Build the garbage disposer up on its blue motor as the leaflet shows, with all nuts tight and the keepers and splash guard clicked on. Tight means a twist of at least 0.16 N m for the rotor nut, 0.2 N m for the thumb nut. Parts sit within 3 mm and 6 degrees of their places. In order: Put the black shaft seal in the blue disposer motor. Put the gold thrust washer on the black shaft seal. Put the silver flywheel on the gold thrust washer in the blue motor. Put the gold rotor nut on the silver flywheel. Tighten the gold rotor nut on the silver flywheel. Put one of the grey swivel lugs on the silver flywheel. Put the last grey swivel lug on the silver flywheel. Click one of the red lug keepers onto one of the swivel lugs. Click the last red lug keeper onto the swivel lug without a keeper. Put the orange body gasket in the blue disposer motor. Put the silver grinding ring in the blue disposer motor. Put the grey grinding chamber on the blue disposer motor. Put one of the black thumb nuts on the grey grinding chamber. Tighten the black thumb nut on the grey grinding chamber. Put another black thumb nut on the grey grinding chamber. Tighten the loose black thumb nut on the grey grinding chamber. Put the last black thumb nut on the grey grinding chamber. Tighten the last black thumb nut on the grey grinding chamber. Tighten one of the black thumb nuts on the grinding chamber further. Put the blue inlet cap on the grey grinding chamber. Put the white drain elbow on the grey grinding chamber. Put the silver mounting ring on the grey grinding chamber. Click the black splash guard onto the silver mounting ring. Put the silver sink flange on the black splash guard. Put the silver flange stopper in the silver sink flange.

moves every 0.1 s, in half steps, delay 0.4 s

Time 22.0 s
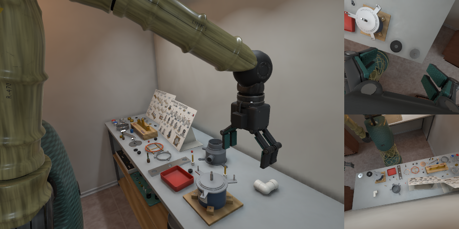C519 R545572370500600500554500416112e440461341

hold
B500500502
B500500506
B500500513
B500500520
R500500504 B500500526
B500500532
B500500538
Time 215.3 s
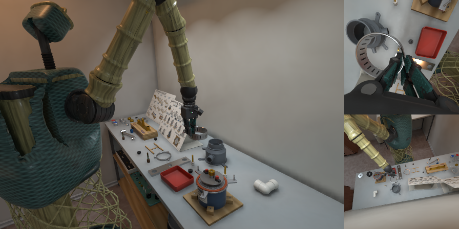C519 R516610495499600501412500452009e484446445

R503486390498510498500e465480526
R495484388498508498500e467482522
R491486388498508498500e477488515
R489490390498508498500e484492509
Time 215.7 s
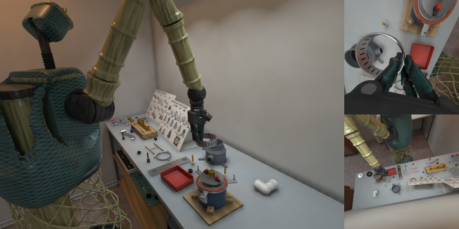C519 R522609475499600501410500457009e478442446

R487494394498508498500e494500502
R487500398498508498500e504504498
R490512418498508498500e518510491
R493524442498506498500e529518485
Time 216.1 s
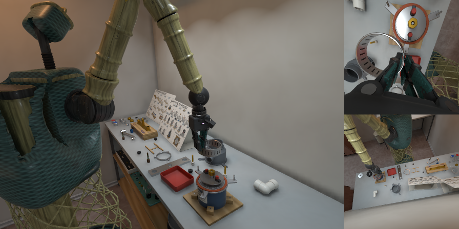C519 R521606447499600501407500464009e472439447

R497528470e529520487
R500522490e522516491
R500510500e512510495
Re502502496
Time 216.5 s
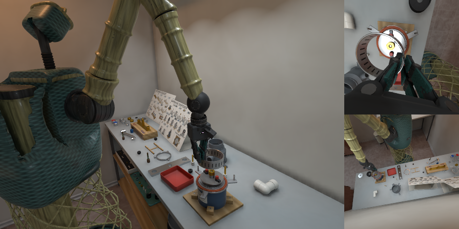C519 R518609428500600501405500470009e475441444

hold
hold
hold
R500510500
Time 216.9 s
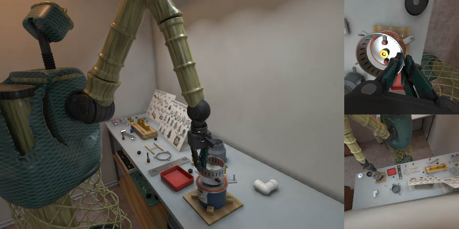C519 R518613425500600500405500470009e479443443

R500522502502500496500
R500534502502500494500e525522473
R500536502502500494500e529524477
R498532502502500496500e527526477
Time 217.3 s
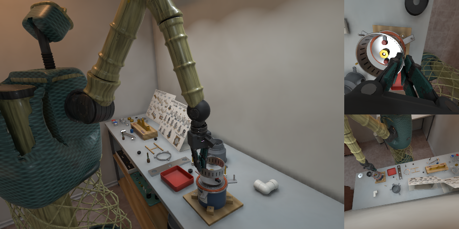C519 R518613425500600500405500470009e479443443

R498526502e523520477
R500520500e517516479
R500514500e511512483
R500508500
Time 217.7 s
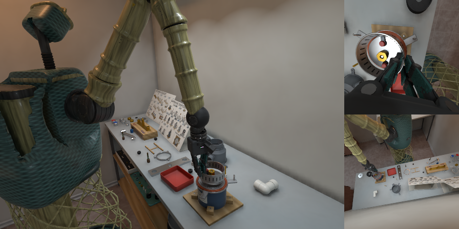C519 R518622425502600501405503470009e486449438

R498504500
R498500500
hold
hold
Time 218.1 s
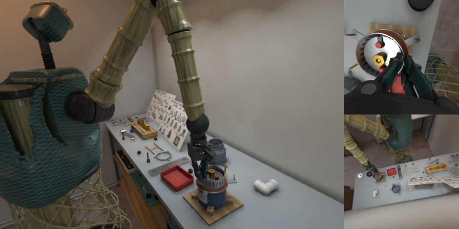C519 R519626425503600502405503470009e490452435

hold
hold
hold
R496498500
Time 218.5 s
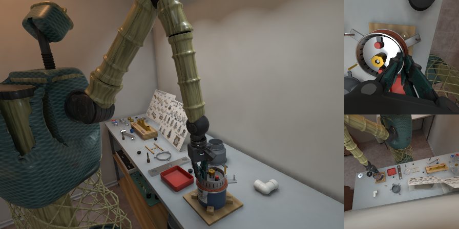C519 R519627425503600502405503470009e490452434

R494498498
R496496496
R498496494
R502494496
R504494498
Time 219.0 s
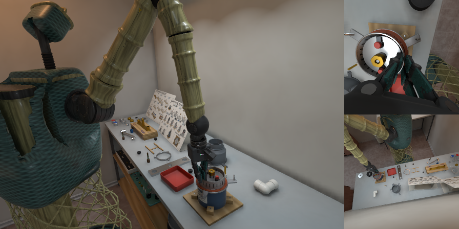C519 R518627425503600502405504470009e490452434

R504496502
R502496504
R498498504
R496498504
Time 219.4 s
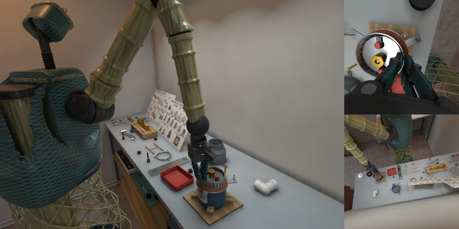C519 R519627425502600502405503469009e490452434

R494496500
R494496496
R498496496
R500498498
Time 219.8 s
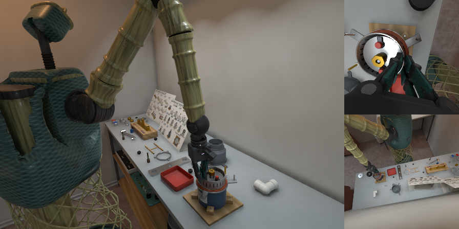C519 R519627426503600501405503470009e491452435

hold
hold
hold
hold
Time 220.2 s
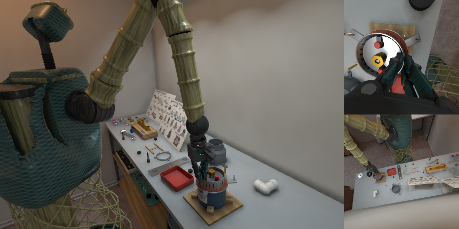C519 R519627425503600502405503470009e490452434

hold
R500498500500500500515
R500498500500500500512
hold
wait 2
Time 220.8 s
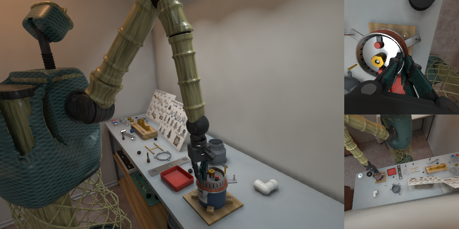C519 R519627425503600502405503470009e491453434

hold
R498482500
R500460504500500500540
R505442520500500498540
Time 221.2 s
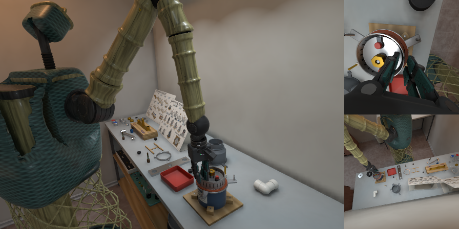C519 R519627425503600502405503470021e490452434

R512438541500498500540
R523462569498494502540
R534492590498492502540
R539510598500492500530
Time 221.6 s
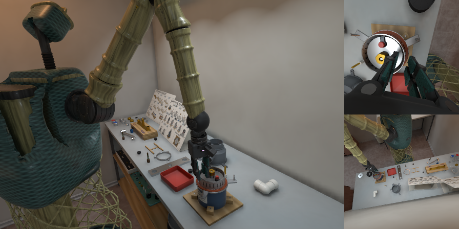C519 R519620427503600502405504470047e484447439

R537512596502492500500
R533512595502492500500
R533514597500492500500
R537516600500490500500
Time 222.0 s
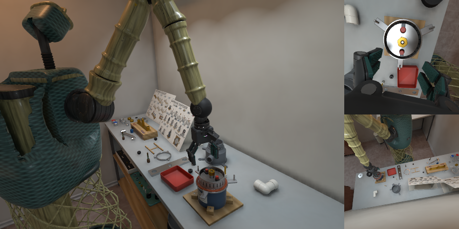C519 R525615442502600501406502466103e482445454

R537516600502492502500
R537514598502492500500
R537512596502492500500
R537514598502492500500
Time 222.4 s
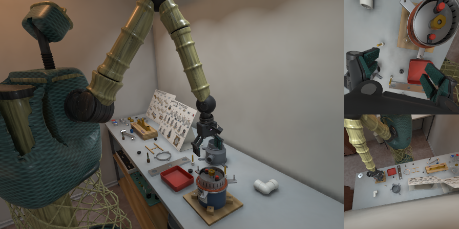C519 R534619466502600500409501459106e487451476

R537516598500490500500
R537516596500492500500
R533514595502492500500
R528510583502492500500
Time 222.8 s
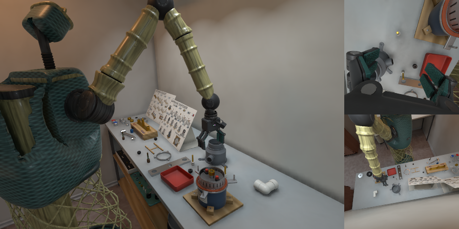C519 R542622487500600500411500454106e488457493

R523506563
R516506543502496500500
R509504530
R503502514
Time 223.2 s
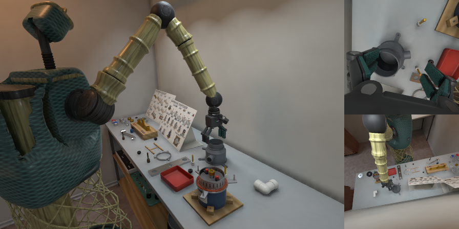C519 R549626507500600499415499448106e488464508

hold
hold
hold
R504528508500498498500
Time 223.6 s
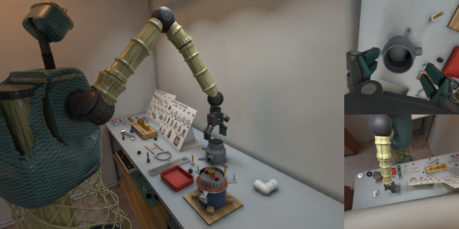C519 R551627514499600500415499447106e488467512

R507554514500496498500
R504552510
R500534502
R498518498500500500500
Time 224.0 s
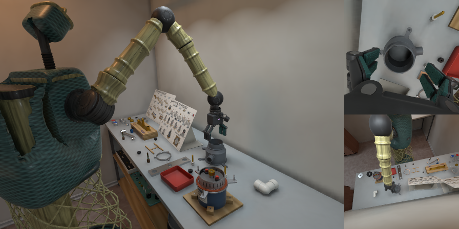C519 R551629515500600500416500446106e489468512

R496510500
hold
R500502500
R500500498500500500464
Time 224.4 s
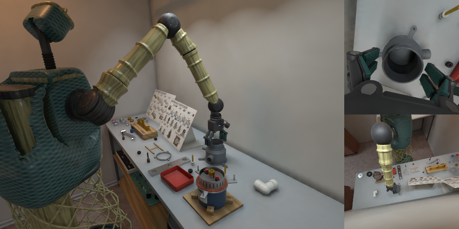C519 R552638516500600500416500445106e495474513

hold
hold
hold
R500496500
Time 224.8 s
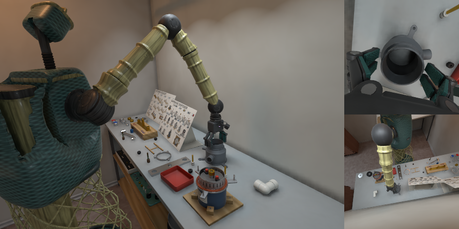C519 R552639516500600500416500445105e495475513

R500480500
R498462502
R498450502
R498450500
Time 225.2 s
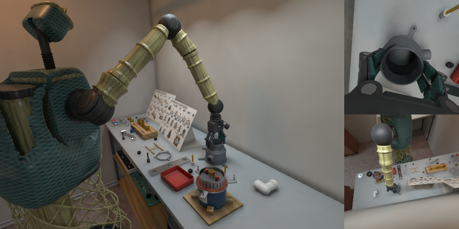C519 R552638516500600500416500445087e495475513

R498470498
hold
R500500500
hold
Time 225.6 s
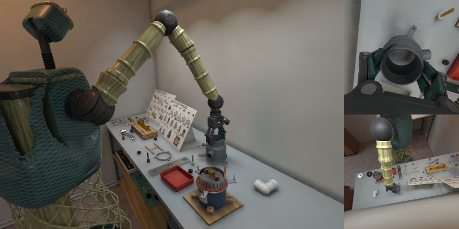C519 R552631516500600500416500445087e491471513

R498492500
R498472500
R498448500
R496424502
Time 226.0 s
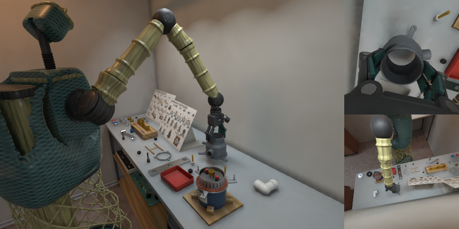C519 R552629516500600500416500445087e489468513

R496406500
R498402500
R500406498
R502422498
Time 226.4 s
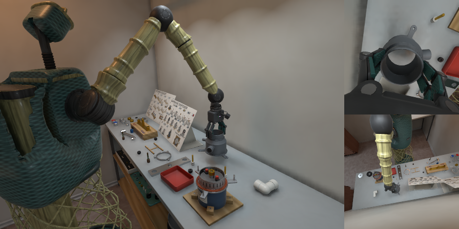C519 R552619516500600500416500445087e483463512

R502438500
R500456502
R498470500
R498484500
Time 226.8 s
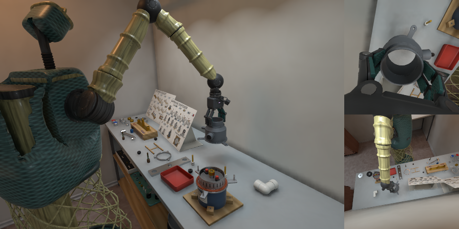C519 R552599516500600500416500445087e471453510

R500492500
hold
hold
B500500499
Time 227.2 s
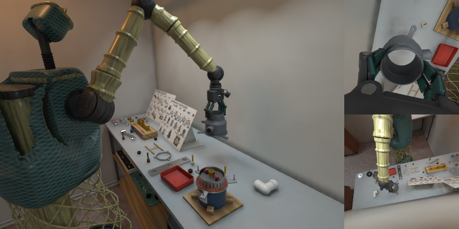C519 R552593516500600500416500445087e467450509

B500500491
B500500476
R500498496 B500500461
B500500448
R500498494 B500500437
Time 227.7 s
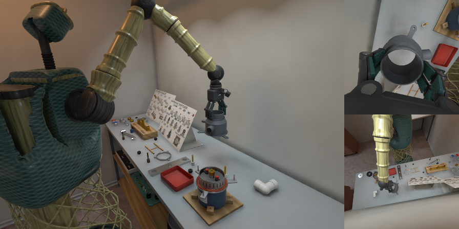C519 R552593515500600500416500445087e467450508

B500500433
B500500433
B500500438
B500500447
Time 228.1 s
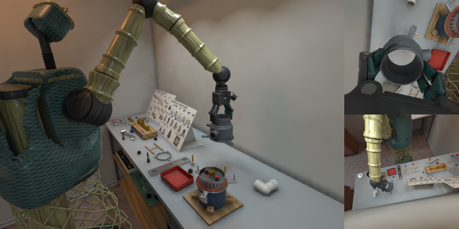C519 R557593489500600500410500457087e472450490

B500500460
R498496504 B500500476
R498496506
R498496508
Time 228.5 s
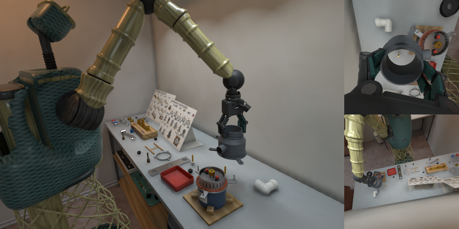C519 R558593448500600500403500475087e475450468

hold
hold
hold
R486496497500480500500
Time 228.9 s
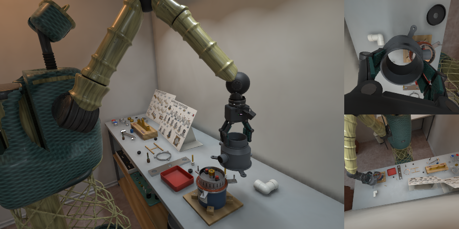C519 R557593436500600500402500481087e475450463

R472492495500458500500
R459488490500442500500
R453486488500432500500
R453486488500426502500
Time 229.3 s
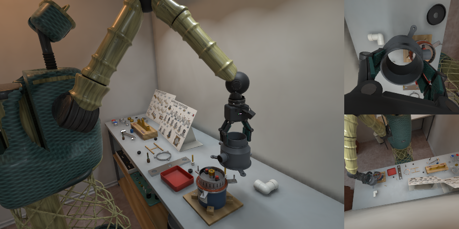C519 R557593437500600500402500481087e475450463

R453486486500426502500
R451490486502426502500
R451492484502426500500
R451498484500424500500
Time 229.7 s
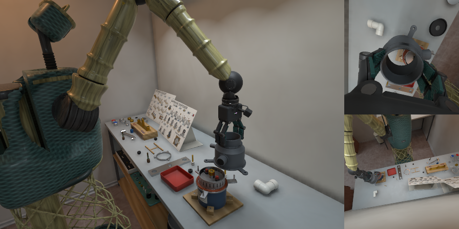C519 R549591435501600500418500442087e470444452

R453504486500426500500
R466510492500438502500
R476514495500454502500
R488520499500474500500
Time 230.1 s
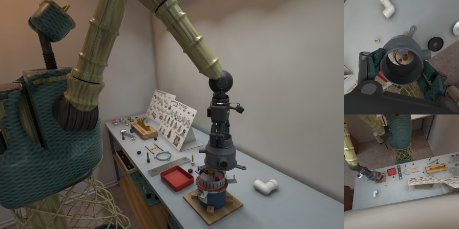C519 R539589432500600500463500407087e463438434

R494522498
R496514500498498500500
hold
hold
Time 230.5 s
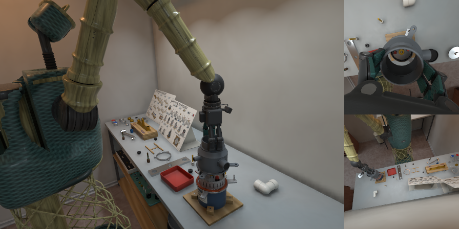C519 R531592429500600501510501401087e460438420

hold
hold
hold
R498508502
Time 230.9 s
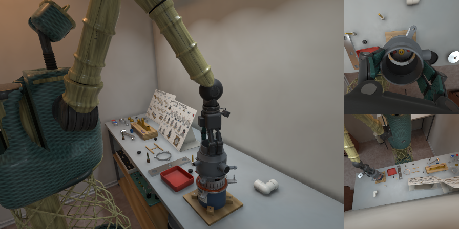C519 R530595429500600500515500401087e462439420

R498520504
R500528504
R502532502
R500534500
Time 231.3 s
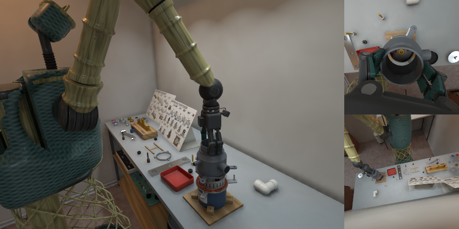C519 R530596429500600500515500401087e463439420

R498532500500500498500
R498528500
R500522502
R500514502
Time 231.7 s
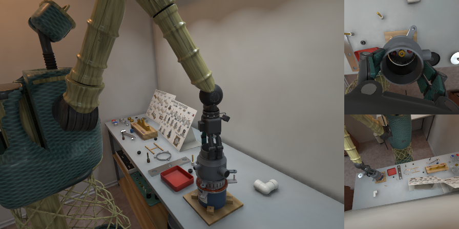C519 R531602429500600500515500401087e468442421

R500508500
R498502500
hold
hold
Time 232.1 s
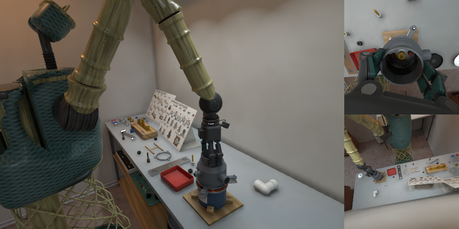C519 R531609429500600500515500401087e474445422

hold
R500500500500500500518
hold
hold
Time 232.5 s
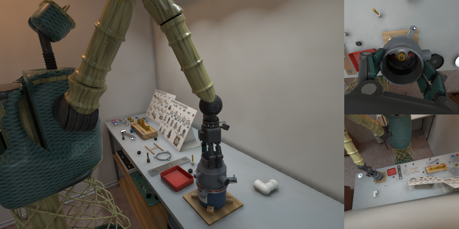C519 R531610429501600500515500401087e474446422

hold
hold
hold
R498482502
R498462508500500500460
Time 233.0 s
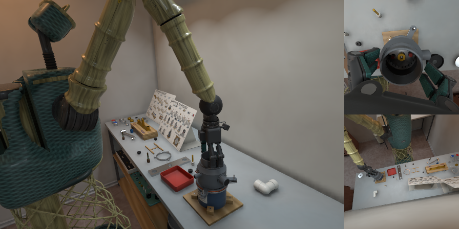C519 R531610429501600500515500401105e475446422

R491442524500500500460
R484434545500498500460e445466513
R479444567500498500460e449470526
R476464583500498502472
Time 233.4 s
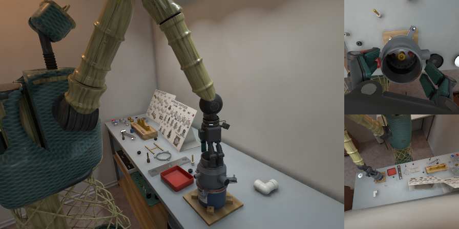C519 R531606430501600500515500401105e471444422

R476488591500498502500
R476508595500496500500
R476534589
R478554581502498500500
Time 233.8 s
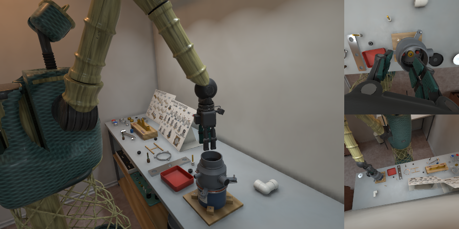C519 R526595443501600500516500401043e461437429

R481570573502498502500
R483580565502496502500
R485586561
R485586557502498500500
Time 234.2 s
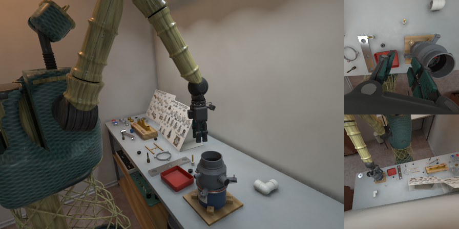C519 R521601463501600499518499402042e463439444

R483586555502498500500
R482588551502498500500
R486592543502496498500
R490592533
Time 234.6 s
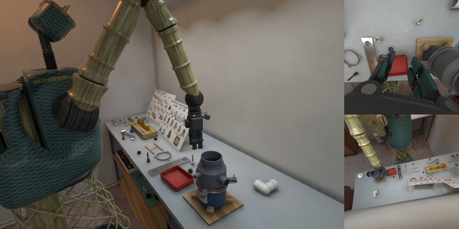C519 R518619476500600499520499402042e476450459

R495582520
R498568510
R500546502
R500528498
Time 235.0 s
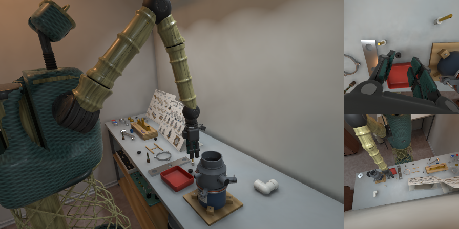C519 R515638486500600500522500403042e488464473

R500514498
hold
hold
hold
